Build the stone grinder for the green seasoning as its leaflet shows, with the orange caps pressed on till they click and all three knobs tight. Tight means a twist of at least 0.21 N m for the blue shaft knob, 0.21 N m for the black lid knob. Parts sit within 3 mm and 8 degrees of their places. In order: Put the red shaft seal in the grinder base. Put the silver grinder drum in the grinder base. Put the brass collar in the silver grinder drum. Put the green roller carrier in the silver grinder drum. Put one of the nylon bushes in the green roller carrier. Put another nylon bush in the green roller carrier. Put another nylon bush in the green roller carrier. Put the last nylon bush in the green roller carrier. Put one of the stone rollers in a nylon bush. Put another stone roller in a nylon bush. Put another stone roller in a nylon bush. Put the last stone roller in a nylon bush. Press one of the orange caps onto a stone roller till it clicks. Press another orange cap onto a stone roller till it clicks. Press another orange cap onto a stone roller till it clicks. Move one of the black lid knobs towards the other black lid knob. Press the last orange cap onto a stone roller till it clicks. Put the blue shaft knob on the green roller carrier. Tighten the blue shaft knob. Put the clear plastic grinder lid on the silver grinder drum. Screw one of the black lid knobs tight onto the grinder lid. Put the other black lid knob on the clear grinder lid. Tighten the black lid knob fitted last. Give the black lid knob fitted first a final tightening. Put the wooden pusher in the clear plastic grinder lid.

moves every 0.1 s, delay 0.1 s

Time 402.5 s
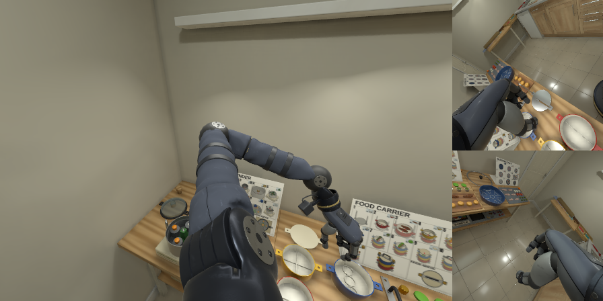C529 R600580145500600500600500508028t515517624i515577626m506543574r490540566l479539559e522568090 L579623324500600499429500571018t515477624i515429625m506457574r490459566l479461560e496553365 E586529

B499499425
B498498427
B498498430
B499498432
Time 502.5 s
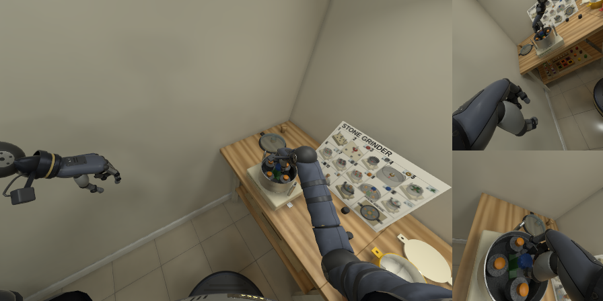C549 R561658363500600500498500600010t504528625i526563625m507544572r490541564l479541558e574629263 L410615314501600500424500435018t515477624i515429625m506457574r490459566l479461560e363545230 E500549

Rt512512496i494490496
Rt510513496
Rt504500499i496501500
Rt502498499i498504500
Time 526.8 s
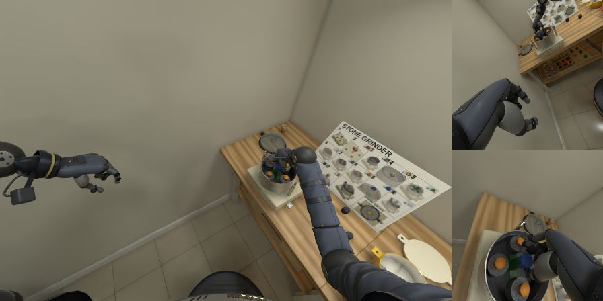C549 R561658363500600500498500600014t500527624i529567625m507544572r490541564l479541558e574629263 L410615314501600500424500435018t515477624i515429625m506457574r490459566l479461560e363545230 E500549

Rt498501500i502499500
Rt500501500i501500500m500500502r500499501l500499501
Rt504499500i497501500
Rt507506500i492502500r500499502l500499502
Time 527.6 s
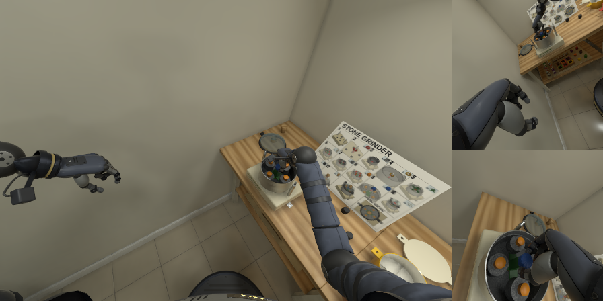C549 R561658363500600500498500600017t514526625i515570626m507544574r490540566l479539560e574629263 L410615315501600500424500435018t515477624i515429625m506457574r490459566l479461560e363545231 E500549

Rt501503499i500498499
Rt501509498i501495498r500500499l500500499
Rt501514497i501492498m500500497r500500497l500500497
Rt501515497i501490498l501500497
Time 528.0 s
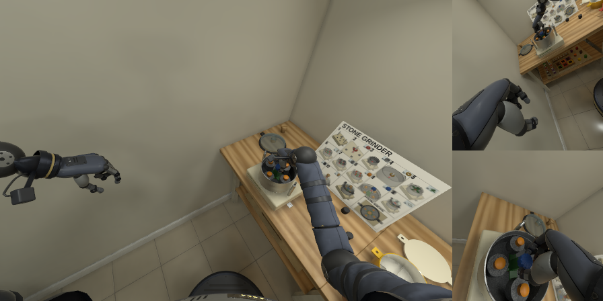C549 R561658363500600500498500600015t514526624i515568625m507544574r490540565l479539559e574629263 L410615314501600500424500435018t515477624i515429625m506457574r490459566l479461560e363545230 E500549

Ri501489498m500500497r500500497
Rm500500497r500500497l501501497
Rt502512497i502489497m500500497
Rm500500497r500500497l500500498
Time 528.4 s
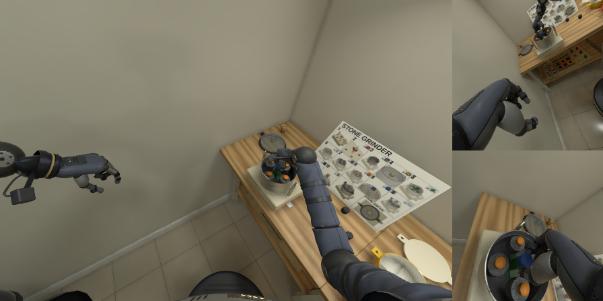C549 R561658363500600500498500600014t514527625i515568625m507544570r490540562l479539556e574630263 L410615315501600500424500435018t515477624i515429625m506457574r490459566l479461560e363545231 E500549

Rm500500497r500501497l500500498
hold
Rt501513497m500500497r500501498l500501498
hold
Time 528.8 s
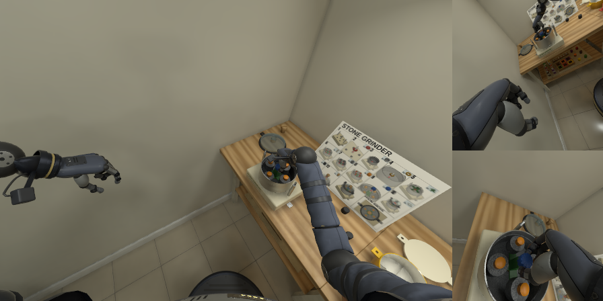C549 R561658363500600500498500600014t515526625i515567625m507544566r490541558l479540553e574629263 L410615315501600500424500435018t515477624i515429625m506457574r490459566l479461560e363545231 E500549

hold
Rm500501498r499501499l500501499
hold
hold
Rr500501499
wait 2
Rt501508498i501492498m500500501r500499501l500500501
Rt500497500i500503500m500500502r500499502
Rt499495500i501505500m500500503r500499503l500499502
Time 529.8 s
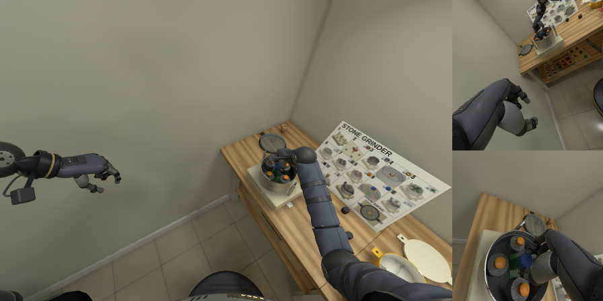C549 R561658363500600500498500600016t514526625i515568625m507545563r490542557l478541551e574629263 L410615315501600500424500435018t515477624i515429625m506457574r490459566l479461560e363545231 E500549

Rt493497500i506503500l501499502
Rt487502500i513498500m500500502r500500502l501499502
Rt484507500i515493500m500500502r500500502
Rt488509500i511491500l500500501
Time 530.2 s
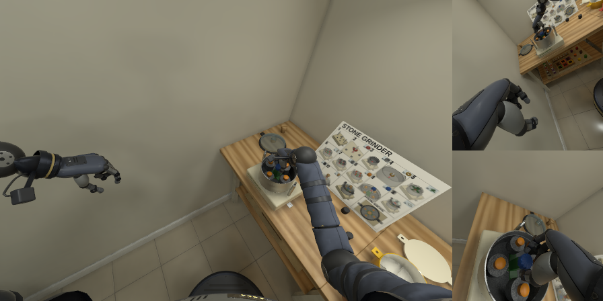C549 R561658363500600500498500600020t507523625i522571625m507545566r490541559l479540554e574629263 L410615314501600500424500435018t515477624i515429625m506457574r490459566l479461560e363545231 E500549

Rt497510500i504491500m500500502l500500501
Rt506512500i496490498r500500501
Rt510513499i492488496
Rt512509500i494492497r500500501l500500501
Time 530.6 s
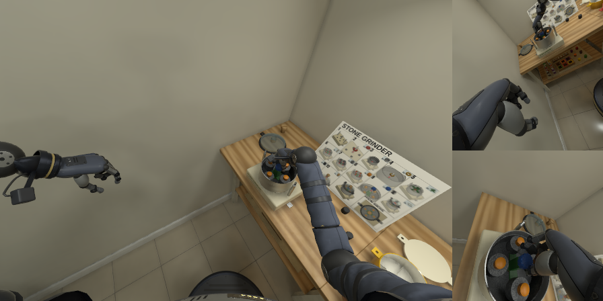C549 R561658363500600500498500600005t498532625i531559625m507545568r490541561l478540555e574630263 L410615315501600500424500435018t515477624i515429625m506457574r490459566l479461560e363545231 E500549

hold
Rt512508499i494493497
Rt512509498i493494497
Rt513509498i492494497m500500501
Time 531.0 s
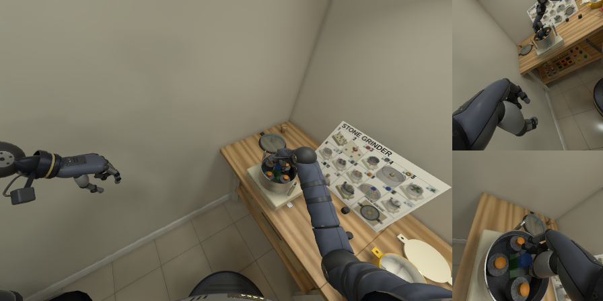C549 R561658363500600500498500600008t502530625i528561625m507545568r490541562l478540556e574629263 L410615314501600500424500435018t515477624i515429625m506457574r490459566l479461560e363545231 E500549

Rt513511497i492492497
Rt513512497i493491497
Rt512513496i495490496r500500501
Rt510514496i497489497
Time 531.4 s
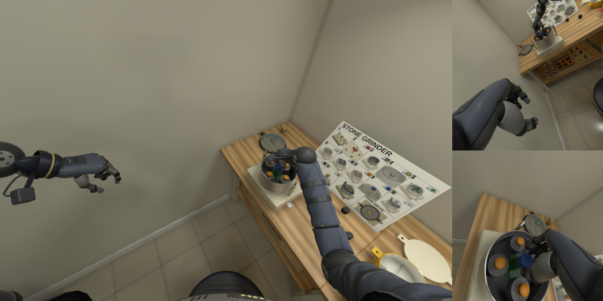C549 R561658363500600500498500600014t509526625i519565626m507545569r490541562l478540556e574629263 L410615314501600500424500435018t515477624i515429625m506457574r490459566l479461560e363545230 E500549

Rt504500499i498502500
Rt502497499i499504500
Rt500496500i499505500
Rt496497500i503503500
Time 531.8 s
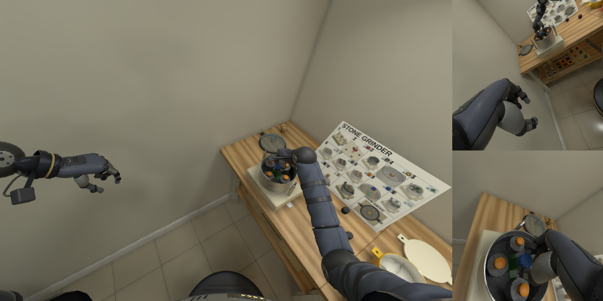C549 R561658363500600500498500600018t516524625i515569625m507545569r490541563l478540556e574629263 L410615314501600500424500435018t515477624i515429625m506457574r490459566l479461560e363545231 E500549

Rt489500500i510500500
Rt483506500i516495500
Rt484509500i515492500
Rt492510499i508491499
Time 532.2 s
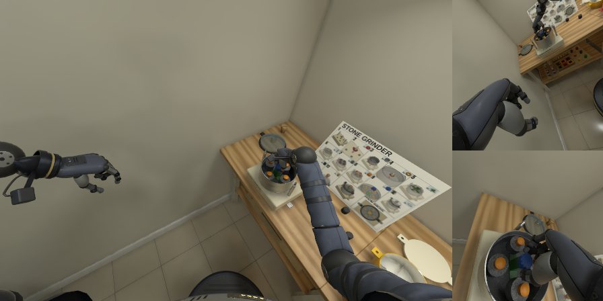C549 R561658363500600500498500600019t505523625i525570626m507545569r490541563l478540556e574629263 L410615314501600500424500435018t515477624i515429625m506457574r490459566l479461560e363545231 E500549

Rt502511500i499490499
Rt509512499i493488497
Rt511513499i493488497
Rt512509500i495493498
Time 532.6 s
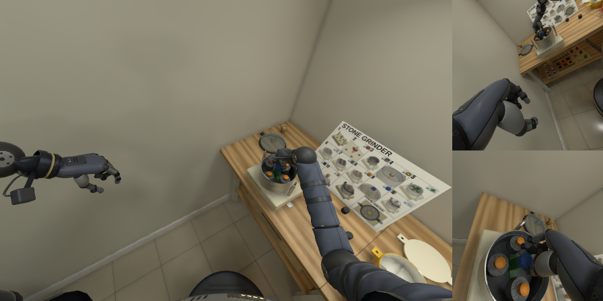C549 R561658363500600500498500600005t498532625i531559625m507545569r490541563l478540556e574629263 L410615315501600500424500435018t515477624i515429625m506457574r490459566l479461560e363545231 E500549

Ri494493497
Rt512508499i493494497
Rt513509498i493493497
Rt514510497i493493497
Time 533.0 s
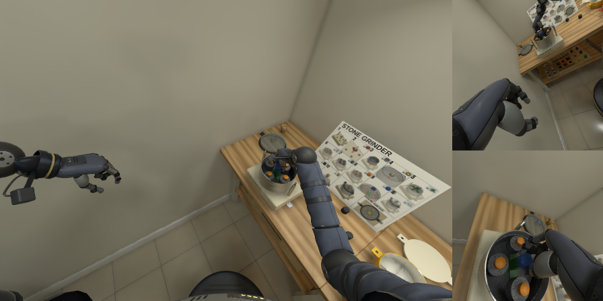C549 R561658363500600500498500600008t501530625i528561625m507545569r490541563l478540556e574629263 L410615315501600500424500435018t515477624i515429625m506457574r490459566l479461560e363545231 E500549

Rt514511496i493492496
Rt513513496i493491496
Rt511514496
Ri497489497
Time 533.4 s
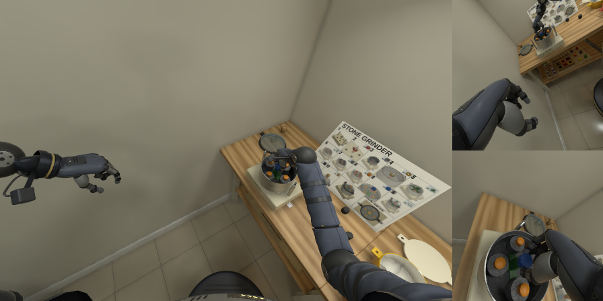C549 R561658363500600500498500600015t513526625i518566625m507545569r490541563l478540556e574629263 L410615314501600500424500435018t515477624i515429625m506457574r490459566l479461560e363545230 E500549

Rt503498499i498503500
Rt501496499i498506500
Rt499496500i501505500
R500500500t492499500i507502500
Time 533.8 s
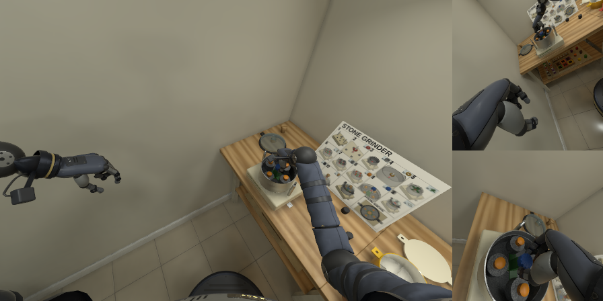C549 R561658363500600500498500600018t516524624i515569625m507545569r490541563l478540556e574629263 L410615314501600500424500435018t515477624i515429625m506457574r490459566l479461560e363545231 E500549

Rt485503500i514497500
Rt482508500i516492500
Rt488509500i511491500
Rt498511500i502490499
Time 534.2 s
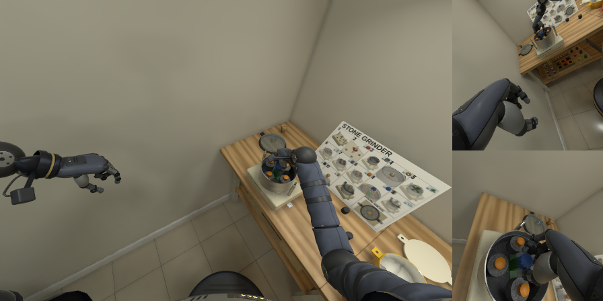C549 R561658363500600500498500600014t498526625i531566625m507545569r490541563l478540556e574629263 L410615314501600500424500435018t515477624i515429625m506457574r490459566l479461560e363545231 E500549

Rt507513500i495489498
Rt511514499i493488497
Rt512509500i495492498
Rt512508500i495493498
